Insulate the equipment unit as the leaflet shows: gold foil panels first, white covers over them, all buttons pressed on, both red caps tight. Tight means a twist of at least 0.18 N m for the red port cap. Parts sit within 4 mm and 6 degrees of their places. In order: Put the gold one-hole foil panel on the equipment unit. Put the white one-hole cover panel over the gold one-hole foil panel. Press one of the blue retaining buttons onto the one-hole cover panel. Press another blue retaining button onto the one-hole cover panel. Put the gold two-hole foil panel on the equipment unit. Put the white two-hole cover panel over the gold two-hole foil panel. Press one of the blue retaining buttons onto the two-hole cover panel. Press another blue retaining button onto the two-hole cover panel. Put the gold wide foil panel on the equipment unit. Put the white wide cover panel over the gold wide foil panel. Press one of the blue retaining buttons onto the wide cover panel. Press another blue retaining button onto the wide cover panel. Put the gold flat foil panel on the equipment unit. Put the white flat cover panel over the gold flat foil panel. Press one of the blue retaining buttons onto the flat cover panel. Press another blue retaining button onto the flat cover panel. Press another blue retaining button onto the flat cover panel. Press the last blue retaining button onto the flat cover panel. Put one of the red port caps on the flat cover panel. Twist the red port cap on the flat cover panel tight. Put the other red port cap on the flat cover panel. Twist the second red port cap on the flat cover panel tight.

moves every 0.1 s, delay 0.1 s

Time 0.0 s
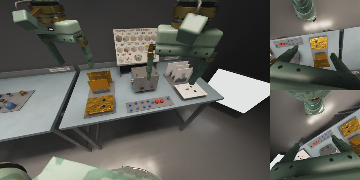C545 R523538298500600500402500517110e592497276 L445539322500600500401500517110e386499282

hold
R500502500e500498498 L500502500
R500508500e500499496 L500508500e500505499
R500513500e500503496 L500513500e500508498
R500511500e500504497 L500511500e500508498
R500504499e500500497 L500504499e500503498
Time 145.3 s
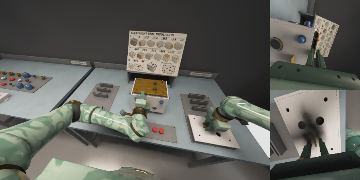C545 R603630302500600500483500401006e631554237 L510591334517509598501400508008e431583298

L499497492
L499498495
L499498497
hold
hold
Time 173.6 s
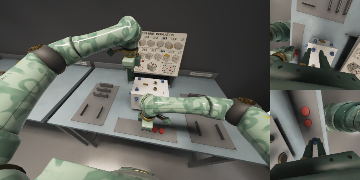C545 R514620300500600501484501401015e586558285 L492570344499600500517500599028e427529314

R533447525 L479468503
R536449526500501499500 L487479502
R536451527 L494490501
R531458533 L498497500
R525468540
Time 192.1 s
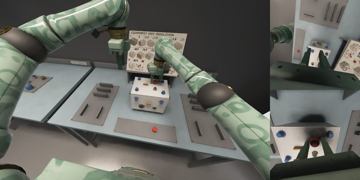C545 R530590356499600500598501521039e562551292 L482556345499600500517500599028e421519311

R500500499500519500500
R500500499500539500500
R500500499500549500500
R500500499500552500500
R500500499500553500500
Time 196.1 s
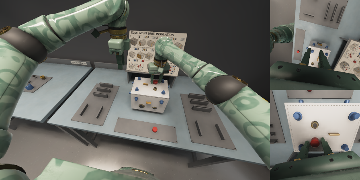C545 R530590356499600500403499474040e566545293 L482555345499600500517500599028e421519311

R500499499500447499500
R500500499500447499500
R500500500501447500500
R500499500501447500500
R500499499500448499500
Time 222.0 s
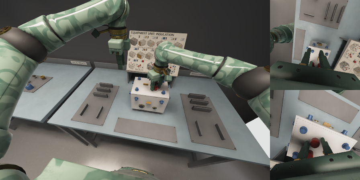C545 R528590343499600500420499440040e580537291 L482555345499600500517500599028e421519311

R500500499501449499500
R500500499501449499500
R500500499500448500500
R500500500500448500500
R499500500501449499500
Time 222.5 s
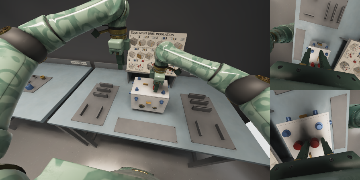C545 R528590343499600500494500400040e580543290 L482555345499600500517500599028e421519311

R499499499501449499500
R500499499500449500500
R500500499500449500500
R500500500501450500500
R500500500501455500500
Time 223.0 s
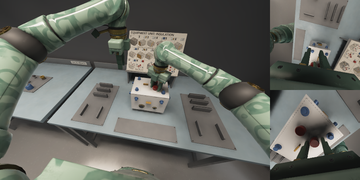C545 R528590343499600500584501446040e577550290 L482555345499600500517500599028e421519311

R500500499500465499460
R500500499500491499500
R501499500500519500500
R501499500500538500500
R501499500500548500500
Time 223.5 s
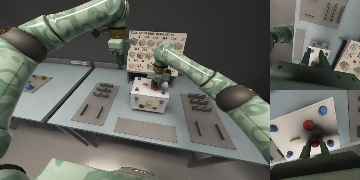C545 R528590343499600500593501463029e577549290 L482555345499600500517500599028e421519311

R501499499500552500500
R501499499500553500500
R501499499500553500500
R501499499500552500500
R501499499500552501500
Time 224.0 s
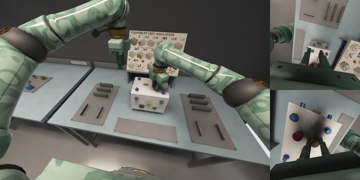C545 R528590343499600500532501405029e579544290 L482556345499600500517500599028e421519311

R501499499500553501500
R501499498499553500500
R501499498499552500500
R501499498499552500500
R501499498499553501500
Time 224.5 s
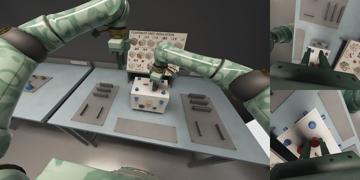C545 R528591343499600501433500425029e580536291 L482556345499600500517500599028e421519311

R501499497499553501500
R501498497499552501500
R501498497499552501500
R500498497499553501500
R500498497499553501500
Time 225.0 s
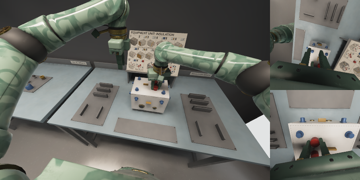C545 R528591343500600501400500503029e580530290 L482556345499600500517500599028e421519311

R500498497499552501500
R499498497499552501500
R499498497500553501500
R499498497500553501500
R499498498500551501500
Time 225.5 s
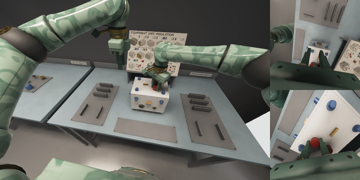C545 R528591343500600500446500584029e578524290 L482556345499600500517500599028e421519311

R499498498500546501500
R499498498500538501500
R499498498500522501500
R499498498500508501500
hold
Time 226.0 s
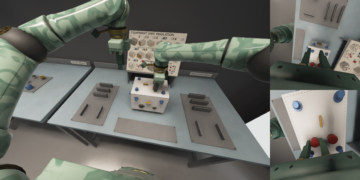C545 R528591343499600500516500599029e576518290 L482556345499600500517500599028e421519311

hold
R499498499500488500511
R499498499500473500500
R500498499500461500500
R500500499501453500500
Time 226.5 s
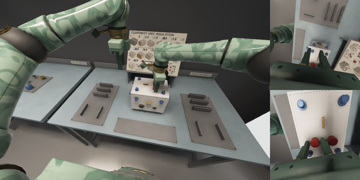C545 R528590343499600500490500599040e577521290 L482555345499600500517500599028e421519311

R500500500501450500500
R500500499500449500500
R500500499500448500500
R500500500501448500500
R500499500501449499500
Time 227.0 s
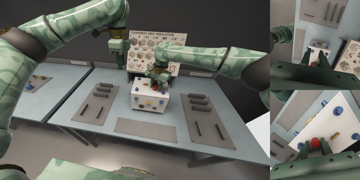C545 R528590343499600500418499557040e579527291 L482555345499600500517500599028e421519311

R500499499501449499500
R499500499500449500500
R500500499500449500500
R500500499500449499500
R500500500501449499500
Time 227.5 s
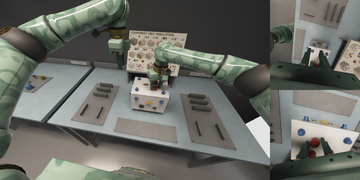C545 R528590342499600500410499457040e580536291 L482555345499600500517500599028e421519311

R500500500501448500500
R500500499500448500500
R500500499500449499500
R500499500501449499500
R500500500501449500500
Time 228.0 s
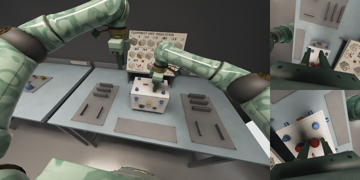C545 R528590343499600500485500401040e579542291 L482555345499600500517500599028e421519311

R499500499500449500500
R500500499500449500500
R500500499501448500500
R500499499501448500500
R500499499501450499500
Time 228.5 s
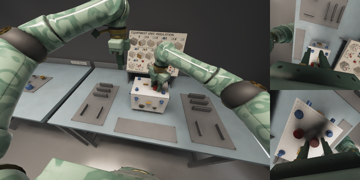C545 R528590343499600500573501432040e578548290 L482555345499600500517500599028e421519311

R500500500501455499500
R500500500500465500460
R500500499500492500500
R500500499500519500500
R501500499500538500500
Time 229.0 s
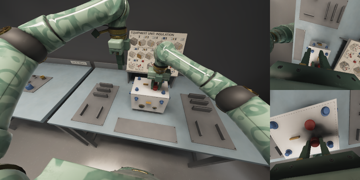C545 R528590343499600500598501480029e577551290 L482555345499600500517500599028e421519311

R501500499500548500500
R501499499500552500500
R501499499499552500500e502491501
R501499499499552500500
R501499499499553500500
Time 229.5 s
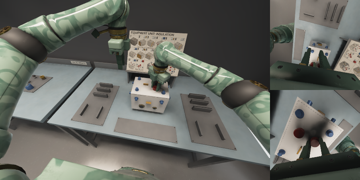C545 R528590343499600501542501409029e579545290 L482555345499600500517500599028e421519311

R501499499499553500500
R501499499499552500500
R501499498499552500500
R501499498499552501500
R501499498499552501500
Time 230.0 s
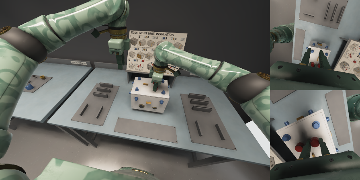C545 R528590343499600501458501409029e580539291 L482555345499600500517500599028e421519311

R501499498499553501500
R501499498499553501500
R501499497499552501500
R500499497499552501500
R500499497499552501500
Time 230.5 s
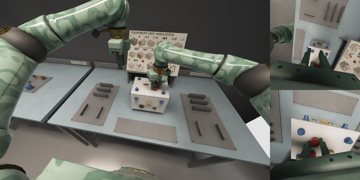C545 R528590343500600501400500493029e580531290 L482556345499600500517500599028e421519311

R500499497499552502500
R500498497499552502500
R500498497499552502500
R499498498499553501500
R499498498500553501500
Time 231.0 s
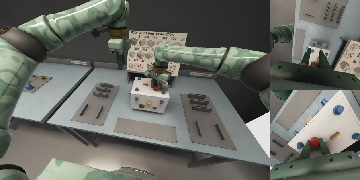C545 R528591343499600500438499578029e578524290 L482556345499600500517500599028e421519311

R499498498500551501500
R499498498500545501500
R499498498500537501500
R499498498500522500500
hold
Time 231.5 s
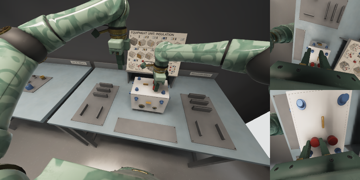C545 R528591343499600501510499599029e577520290 L482555345499600500517500599028e421519311

hold
hold
R499498498500486500511
R499498499500472500500
R499498499500459500500
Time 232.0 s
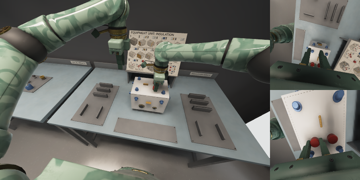C545 R528591343499600501510499600031e577520290 L482555345499600500517500599028e421519311

R500499499500451500500
R501500499500447500500
R501500500501447499500
R500500500501447499500
R499500499500447500500
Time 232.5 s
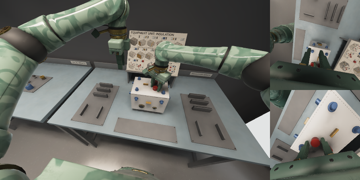C545 R528590343499600500429499570040e579527290 L482555345499600500517500599028e421519311

R500500499500447500500
R501500500501447500500
R500500500501447499500
R500500499501447499500
R500499499500446500500
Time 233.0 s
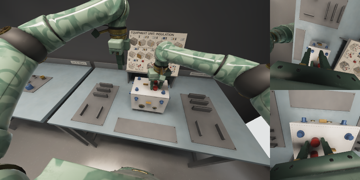C545 R528590343499600500402499478040e580534291 L482555345499600500517500599028e421519311

R500499499500446500500
R500500499501447499500
R500500499501447499500
R499500500500447500500
R499500500500447500500
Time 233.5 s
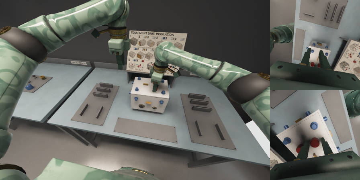C545 R528590343499600500467500406040e580541290 L482555345499600500517500599028e421519311

R500500499501447499500
R500499499501447499500
R500500499501447500500
R500500500500447500500
R500500500500447500500
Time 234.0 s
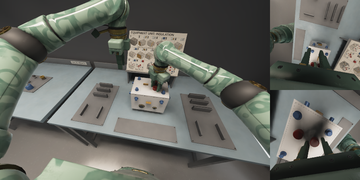C545 R528590343499600500569501428040e578548290 L482555345499600500517500599028e421519311

R500500499501448500500
R500500499501453500500
R500499499500464499460
R500499499500491499500
R500499500500519500500
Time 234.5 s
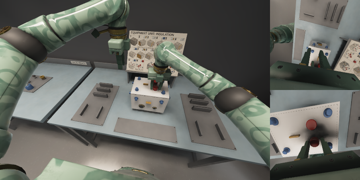C545 R528590343499600500600501499029e576552290 L482555345499600500517500599028e421519311

R500499500500538500500
R501499500500547500500
R501499500500551500500
R501499500500552500500
R501499500500552500500
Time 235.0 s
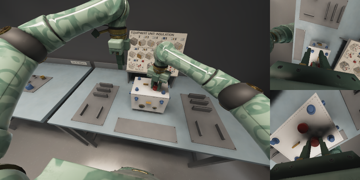C545 R528590343499600500571501430029e578546290 L482555345499600500517500599028e421519311

R501499499500552500500
R502499499500552500500
R502499499500552500500
R502499499499552500500
R502499498499552501500
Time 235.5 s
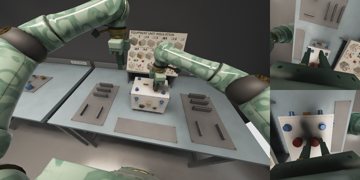C545 R528590343499600501482501402029e580540291 L482555345499600500517500599028e422519311

R502499498499552501500
R502499498499552500500
R501499497499552500500
R501499497499552501500
R501499497499552501500
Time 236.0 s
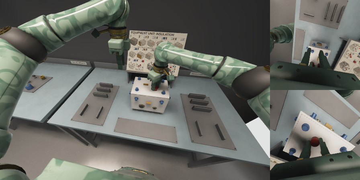C545 R528590343499600501413500450029e580534290 L482556345499600500517500599028e421519311

R501499497498552501500
R500499497498552501500
R500498497499551501500
R500498497500551501500
R499498497500551501500
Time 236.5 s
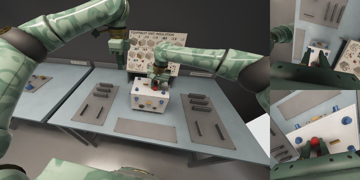C545 R528591343500600500410500543029e579528290 L482555345499600500517500599028e421519311

R499498497500546501500
R499498497500539501500
R499498497500532501500
R499498498500528501500
R499498498500526501500
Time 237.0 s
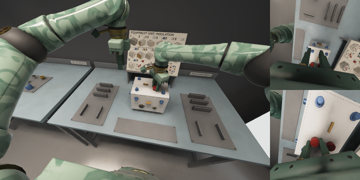C545 R528591343500600500467500594029e577522290 L482555345499600500517500599028e421519311

R499498498500524501500
R498498498500516501500
hold
hold
R499498498500501500513
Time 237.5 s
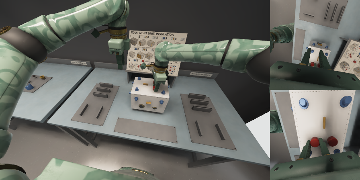C545 R528591343499600500498500600029e577520290 L482555345499600500517500599028e421519311

hold
hold
hold
hold
R500499500
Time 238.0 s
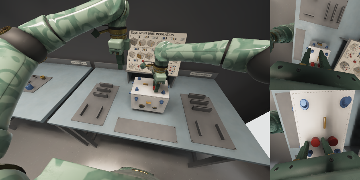C545 R528590343499600500499500600042e577519290 L482555345499600500517500599028e421519311

R500498500
R500492499
R501485498500498500500
R505473496500491500500
R510462493500482500500
